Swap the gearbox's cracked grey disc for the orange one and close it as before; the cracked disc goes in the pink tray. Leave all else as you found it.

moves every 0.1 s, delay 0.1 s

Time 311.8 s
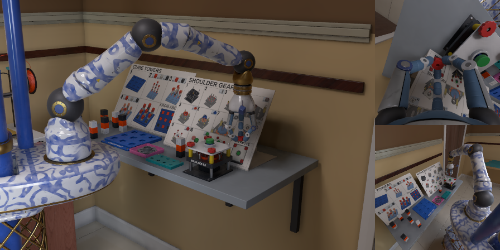C516 R544609603500600500409500542020t500482646i516509646m484509646e470521576

R483498506500452501500
R485501505500456501500
R490503503500467500500
R495504502500479500500e502504489
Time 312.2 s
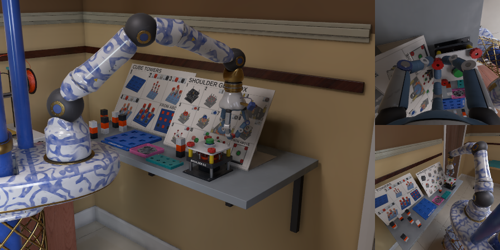C516 R537608606500600500403500475020t500482646i516509646m484509646e467519572

R499505501500491501500e505507489
R500505499e504506493
R500502500500500500500e501503497
hold
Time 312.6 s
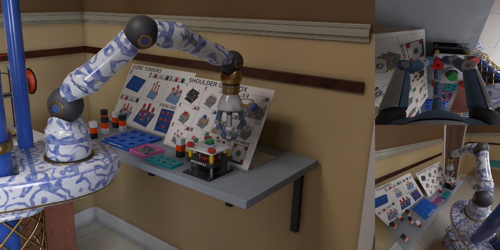C516 R536610606500600500407500463020t500482646i516509646m484509646e469521569

hold
hold
R500505501
R500509502
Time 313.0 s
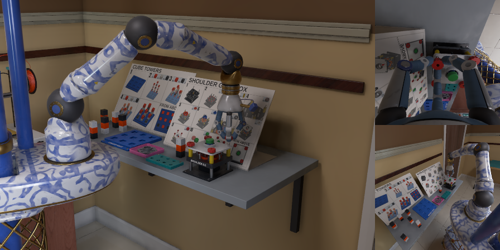C516 R536611606500600500407500463020t500482646i516509646m484509646e469521569

R500510501
R499508500
R499506500
R500504500
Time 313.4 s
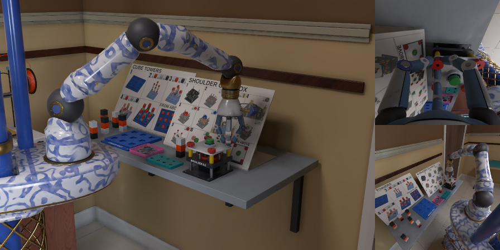C516 R536615607500600500407500463020t500482646i516509646m484509646e470523569

hold
R500502499
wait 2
R500502500500522500500
R500502500500545500500
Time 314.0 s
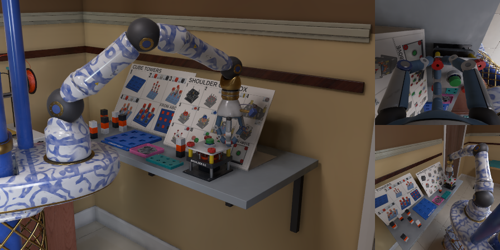C516 R536615607500600500404500474020t500482646i516509646m484509645e470522570

R500502500500555500500
R500502499500555500500
R500502499500556500500
R500502500500556500500
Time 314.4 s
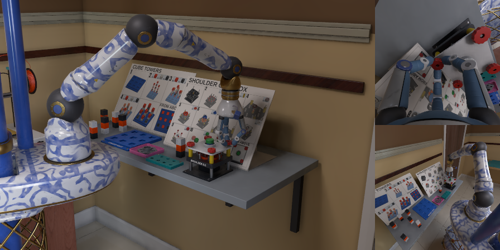C516 R536615606500600500414500551020t500482645i516509646m484510645e468520575

R500501500500556500500
R500501500500556500500
R500501500500556500500
R500501500500556500500
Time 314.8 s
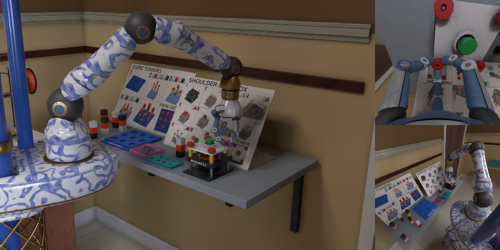C516 R536615606500600500480500598020t500482645i516509646m484510645e467518581

R501501500500555500500
R501501500500555500500i486491492m513491493
R501501500500556499500
R500501500500556499500
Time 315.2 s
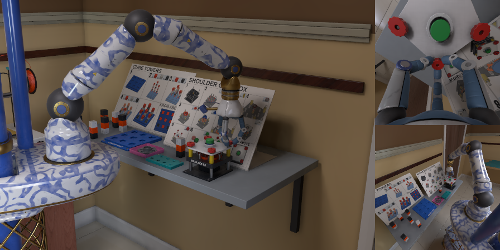C516 R536615606500600500557500582020t500482645i516508646m484509645e466517587

R501501500500556500500
R501501499500556500500
R501501499500556500500
R500501499500555500500t500511495i484493491
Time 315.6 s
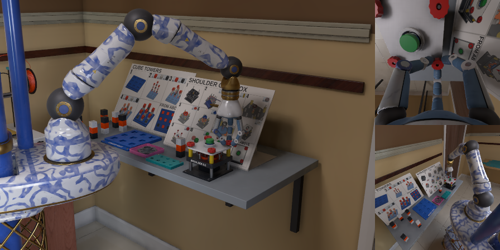C516 R536615606500600500599500514020t500482645i517508646m484509645e465517592

R500501500500556499500
R501500499500556499500
R501500499500556500500
R501500499500555500500
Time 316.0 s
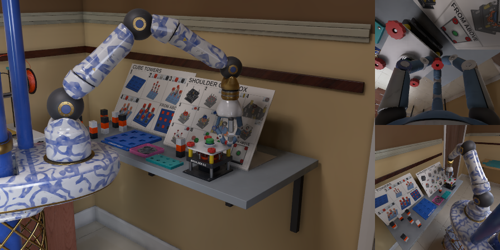C516 R536615606500600500578500437020t500482646i516508645m484509645e463517598

R500500499500555500500
R500500499500555500500i486493492
R500500500500556500500
R500500500500555500500
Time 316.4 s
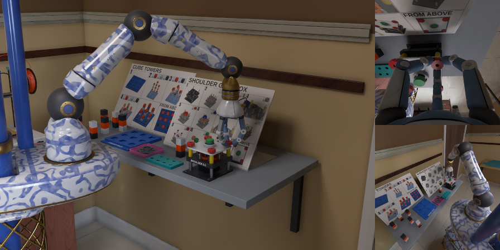C516 R536615606499600500507500400020t500482646i516508645m484509645e463518603

R500500499500555500500
R500500500499555500500
R500500500499555500500
R500500500500555500500
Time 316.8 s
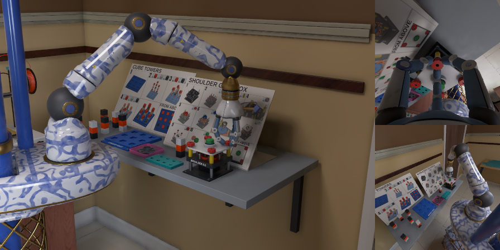C516 R536615606500600500432500426020t500482646i516509645m484509645e462520609

R500500500500555500500
R500500500500552500500t500509496i489494494m510494495
R500500500499537500500t500503499i496498499m503498499
R500500500499516500500t500499500i501500500m499500500
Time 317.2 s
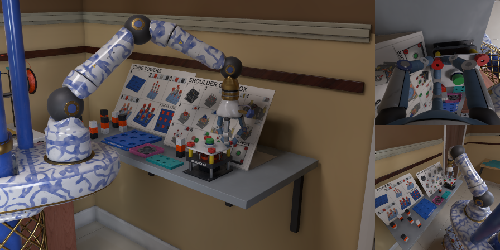C516 R536615606500600500401500489021t500482646i516509645m483509646e461522614

R500500500500485500500t500498500i501501500m499500500
R500500500500459500500t500498500i501501500m499501500
R500500499500447500500t500498500i502501500m498501500
R500500500500444500500t500495500i504502500m496503500
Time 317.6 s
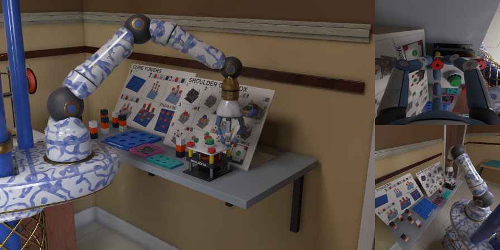C516 R536615606500600500416500446026t500479646i518510646m481510646e462521611

R500499500500444500500t500495500i505502500m496503500
R500499500500444500500i504502500
R500499500500444500500t500498501i503502501
R500499500500445500500
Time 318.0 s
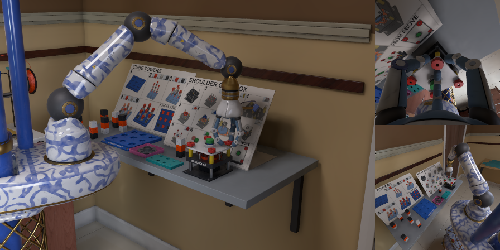C516 R536615606500600500483500401035t500474646i522513646m477513646e462519605

R500500500500445500500m499501501
R500500499500444500500t500499500
R500500499500444500500
R500499500500445500500
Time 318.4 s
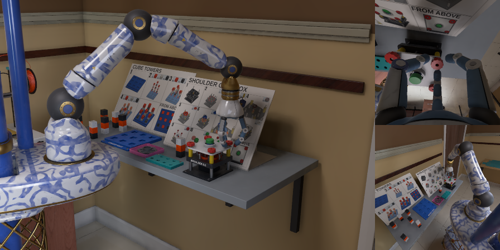C516 R536615606500600500562500421038t500473647i523513647m476514647e463517599

R500500500500445500500
R500500500500445500500
R500500500500444501500
R500499500500444501500
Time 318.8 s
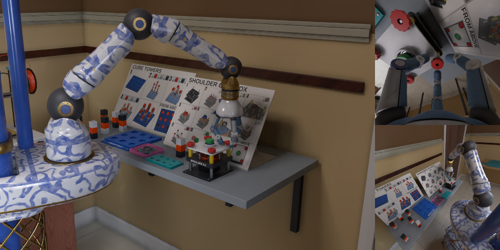C516 R536615606500600500600500492038t500473647i523513647m476514647e464517594

R500500500500444500500
R500500500500444500500
R500499500500445500500
R500499500500445500500
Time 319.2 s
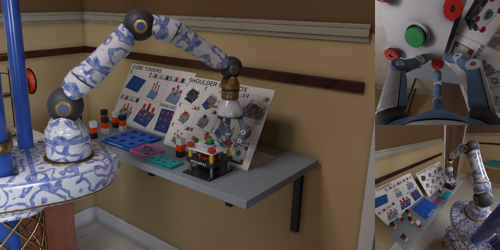C516 R536615606500600500573500568038t500473647i523513647m476514647e465517588

R500500499500445500500
R500500499500445500500
R500500500500444500500
R500500500499444500500
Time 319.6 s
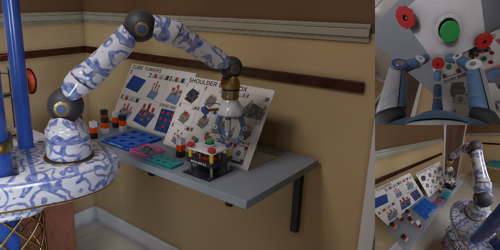C516 R536615606500600500500500600038t500473647i523513647m476514647e466517583

R500500500499444500500
R500500500500445501500
R500500500500445501500
R500500500500445500500t500503500i498499500m503498500
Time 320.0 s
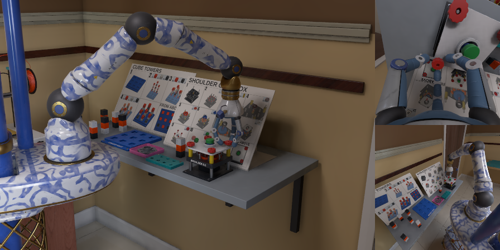C516 R537615606500600500426500567038t500473647i523513647m476514647e468519577

R499500500500444500500t500503499i496498499m504498499
R499500500500444500500t500507498i492495497m509495497
R500500500500445500500t500504500i497498500m504498500
R500500500500448500500t500503501i497498501m503498501e505507484
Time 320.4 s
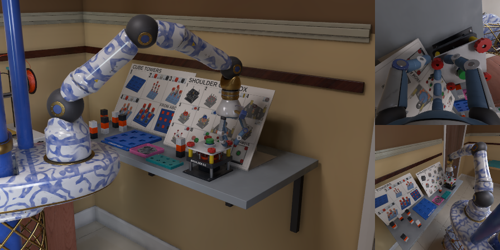C516 R536615607500600500400500491025t500478645i518510645m482510645e469521572

R500499499500467500500t500502501m497501501
R500500499t500504500i497498500m498501500
Rt500503499i497498498m505498498
Rt500505497i493496496m511495496
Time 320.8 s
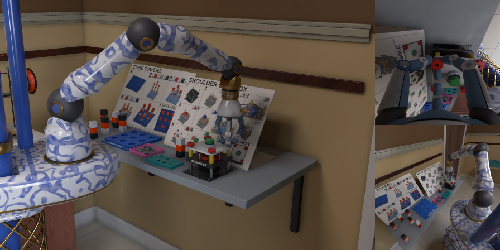C516 R536615606500600500407500462024t500480647i517510646m481511646e470522569

R500500500500504500500i494497497m509495497
R500499500500523500500t500506497i493496496m509495496
R500499500500543500500t500507497i492495496m510494495
R500499500500553500500t500508497i489495495m511492494
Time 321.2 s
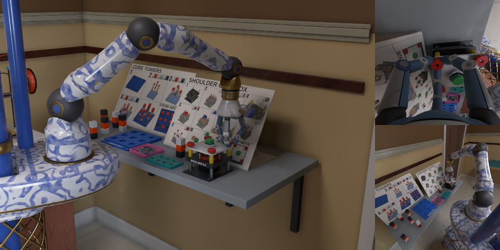C516 R536615607500600500400500494022t500481645i517508646m484511646e470521571

R500499500500555500500t500509497i487495494m512491494
R500499500500555499500t500510496i486494493m513490493
R500499500500555499500i485494492m514489492
R500499500500555500500
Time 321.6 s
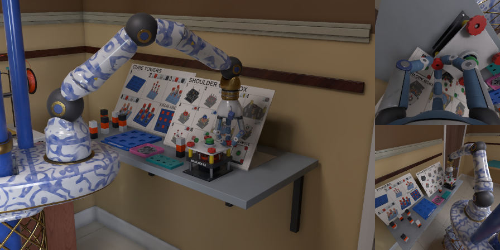C516 R536615606500600500427500568021t500482646i516508645m484511646e468519577

R501499500500555500500
R501499500500555500500m513488492
R500499500500555500500
R500499499500555500500
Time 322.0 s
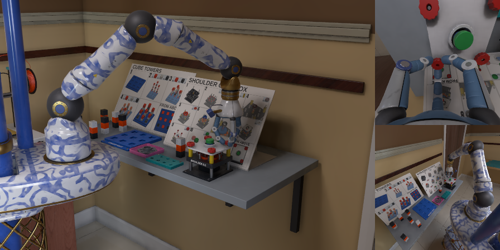C516 R536615607500600500500500600021t500482646i517508645m484510646e466517583

R501499499500555500500
R501499499500555500500
R501499499500555500500
R500499499500555500500
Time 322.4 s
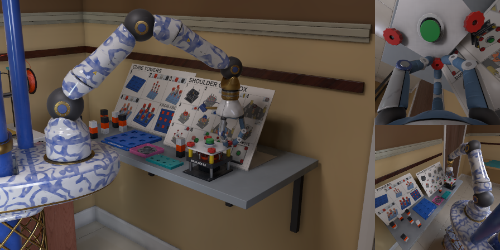C516 R536615607499600500573500568021t500482646i517508645m484510646e465517588

R500499499500555500500
R500499499500555499500
R500499499500555499500i484495493m512488492
R500499499500555500500
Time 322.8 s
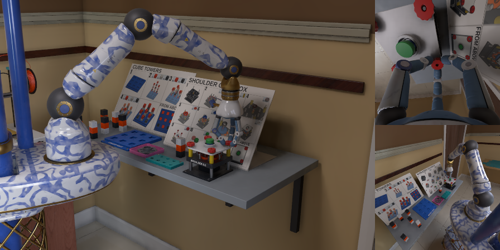C516 R536615606500600500600500493021t500481646i516508645m484510646e464516594

R500499499500555500500
R500499499500555500500
R500499499500555500500
R500499499500555500500
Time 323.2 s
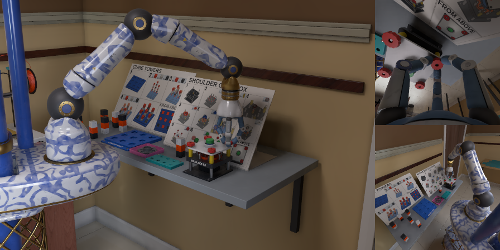C516 R537615606500600500563500422021t500481646i516508646m483509646e463517599

R499499499500555500500t501511495i486496493
R499499500500555500500
R499499500500555500500
R499499500500554500500
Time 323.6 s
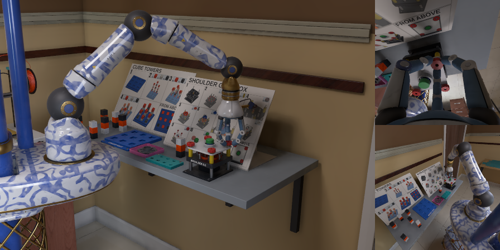C516 R537615606500600500487500401021t500481646i515508646m483508646e463518605

R500499500500555500500
R500499500500555500500
R500499501500555500500
R500499501499555500500
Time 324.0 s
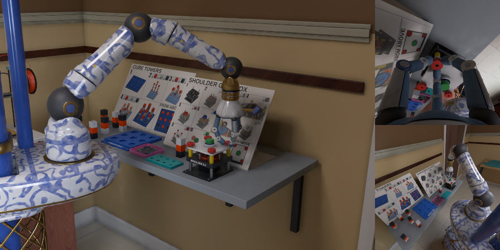C516 R536615606500600501418500442021t500481646i515509646m483509646e462520611

R500499501499552500500t501508496i490496495m511492494
R500499501500537500500t500503499i497498498m504497498
R500499500500517500500t500499500i501500500m499500500
R500499500500485500500t500498500i500501500m498500500
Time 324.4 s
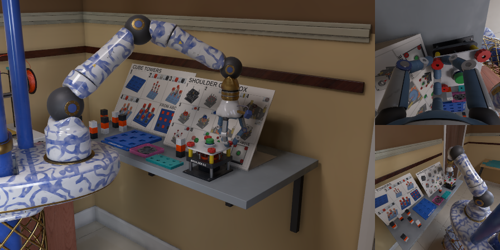C516 R536615606500600500400500492023t500481646i517509646m483510646e461522615

R500499500500458500500t500498500i501501500m498500500
R500499500500447500500t500498500i501501500m498501500
R500500500500445500500t500495500i505502500m496503500
R500500500500444500500i505503500
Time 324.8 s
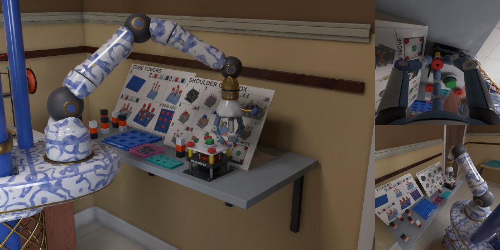C516 R536615606500600500429500430028t500478646i519511646m480511646e462520610

R500500499500444500500t500496500
R500499500500444500500m498502500
R500499500500445500500
R500500500500445500500i501501500
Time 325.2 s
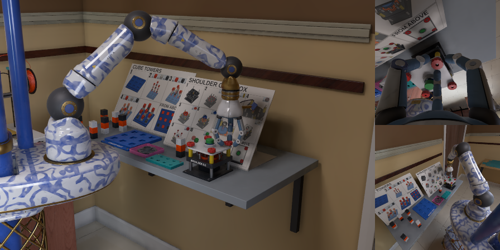C516 R536615606500600500504500400036t500474646i522513646m477513646e463518604

R500500499500444500500
R500499500500444500500
R500500500500445500500
R500500500500445500500
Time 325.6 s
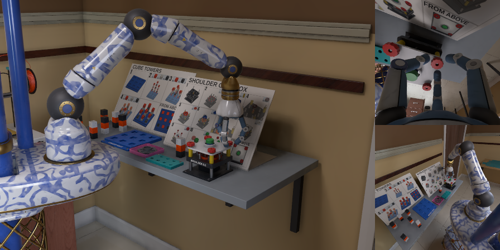C516 R536615606500600500576500435037t500474646i523514646m476514646e463517598

R500500499500444500500
R500500500500444500500
R500500500500445501500
R500499500500445501500
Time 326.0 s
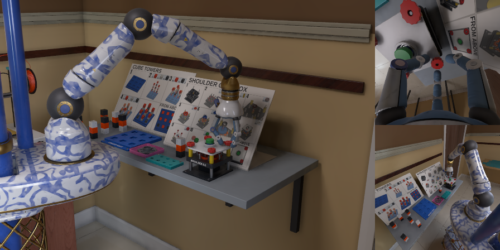C516 R536615606500600500599500512037t500474646i523514646m476514646e464517593

R500499500500444500500
R500500500500445500500
R500500500500445500500
R500500499500445500500
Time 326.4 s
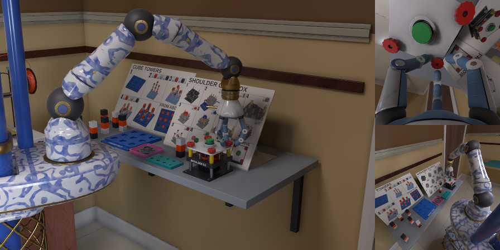C516 R536615606500600500558500581037t500474646i523514646m476514646e466517587

R499500499500444500500
R500500500500444500500
R500500500500444500500
R500500500499444500500
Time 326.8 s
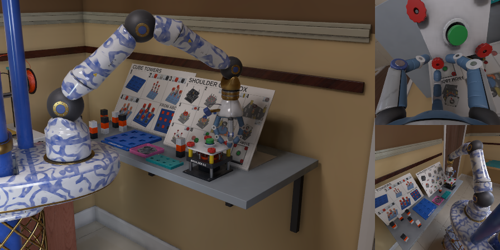C516 R536615606500600500479500598037t500474646i523514646m476514646e467518581

R500500500499444500500
R500500500500445500500
R500500500500445500500t500501500i499499500m502499500
R499500500500445500500i498498499m502499499
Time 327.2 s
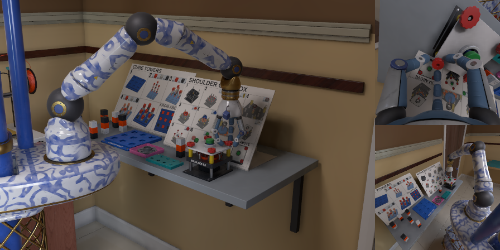C516 R536615606500600500414500550037t500474646i523514646m477513646e468519576

R500500500500444501500t500505499i493496498m507496498
R500500500500444501500t500503501i497498501m503498501
R500500500500448500500t500503501i494496501m507496501e504508484
R499500500500467500500t500503501i498499501m502499501
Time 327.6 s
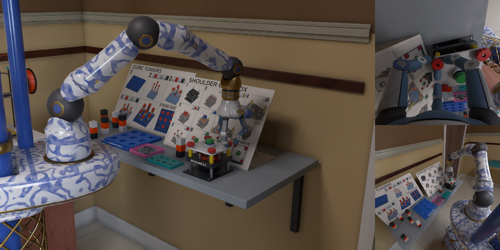C516 R536615607500600500404500472028t500478646i519511646m481511647e470522570

R500500499t500505500i496498500m504498500
Rt500502499i498499499m503498499
Rt500505497i493496496m508495496
R500500500500504500500t500508496i489493494m513493493
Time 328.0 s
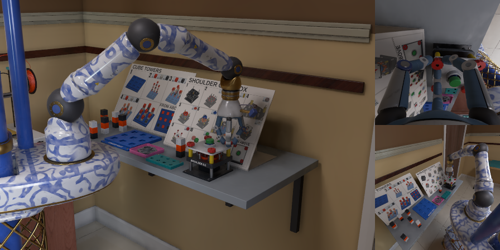C516 R536615606500600500407499462023t500480646i516510646m482510647e470523569

R500500500500523499500
R500499500500543499500t500507497i490495495
R500499500500553500500t500507497i489495495m512492494
R501499500500555500500t500509496i488494494m513491493
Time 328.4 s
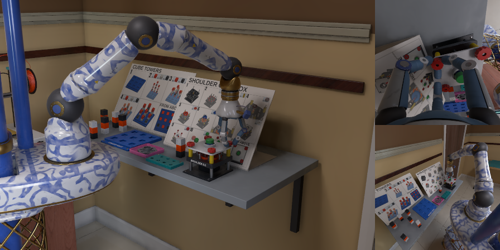C516 R536615607500600500401500514021t500481646i516509646m484510646e469521573

R501499500500555500500t500510496i486493493m515490492
R500499500500555499500t500510495i485492492m515490491
R500499499500555499500
R500499499500555500500
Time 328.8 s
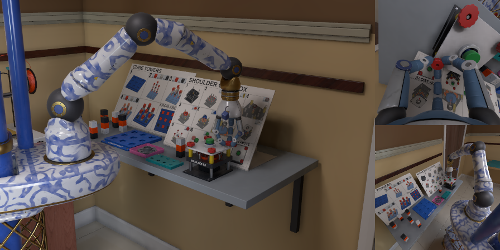C516 R536615607500600500443500582021t500482645i516509646m484510646e467518578

R501498499500555500500
R501498500500555500500
R500498500500555500500
R500499499500555500500
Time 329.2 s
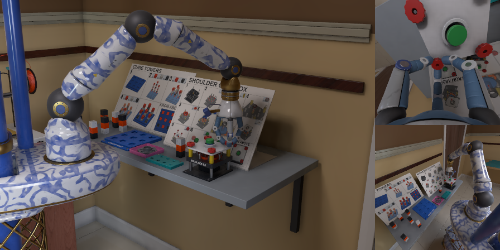C516 R536615607500600500521500598021t500481645i516509646m484510646e466517584

R500499499500555500500
R500498499500555500500
R500498499500555500500
R500498499500555499500
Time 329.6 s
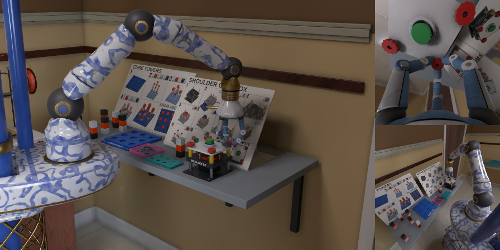C516 R536615606499600500586500551021t500481645i516509646m484510646e465517589

R500498499500555500500
R500498499500555500500t500510496i484494492m514490492
R500499499500555500500
R500498499500555500500
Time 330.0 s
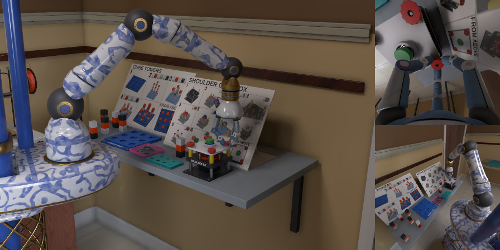C516 R536615606500600500596500473021t500481646i516509646m484509646e464517595

R500498499500555500500
R500499500500555500500
R499499500500555500500
R499498500500555500500
